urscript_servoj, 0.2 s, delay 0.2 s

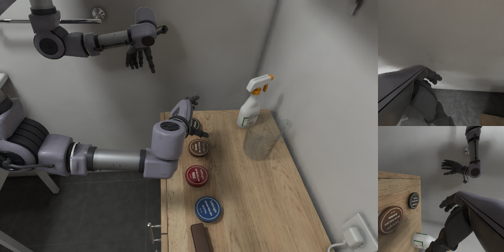R joints 2 8 80 -105 67 31, 482 -94 168, 71 36 -60, -37 92 12, 92, tips 15 -7 124, 25 100 125, 5 100 125, -16 100 122, -39 98 105. L joints -8 -9 108 -26 -112 118, 306 279 122, 13 -25 -96, 57 -77 28, 96, tips 15 12 123, 26 -105 124, 5 -106 125, -16 -106 122, -40 -102 103. Torso joints 638. Camera 389 -617 712, 9 68 -73, 100 -9 4
servoj([0.0292, 0.1404, 1.3985, -1.8266, 1.1767, 0.5400]) # right
rq_move(11) # right
set_thumb([0.015, -0.007, 0.124]) # right
set_index([0.025, 0.100, 0.125]) # right
set_middle([0.005, 0.100, 0.125]) # right
set_ring([-0.016, 0.100, 0.122]) # right
set_little([-0.039, 0.098, 0.105]) # right
servoj([-0.1384, -0.1565, 1.8765, -0.4587, -1.9502, 2.0535]) # left
rq_move(0) # left
set_thumb([0.015, 0.012, 0.123]) # left
set_index([0.026, -0.105, 0.124]) # left
set_middle([0.005, -0.106, 0.125]) # left
set_ring([-0.016, -0.106, 0.122]) # left
set_little([-0.040, -0.102, 0.103]) # left
set_torso([0.638])

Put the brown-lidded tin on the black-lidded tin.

servoj([0.0278, 0.1429, 1.4153, -1.8306, 1.1806, 0.5563]) # right
rq_move(12) # right
set_thumb([0.015, -0.007, 0.125]) # right
set_little([-0.039, 0.099, 0.105]) # right
servoj([-0.1369, -0.1585, 1.8899, -0.4636, -1.9633, 2.0458]) # left
set_torso([0.595])
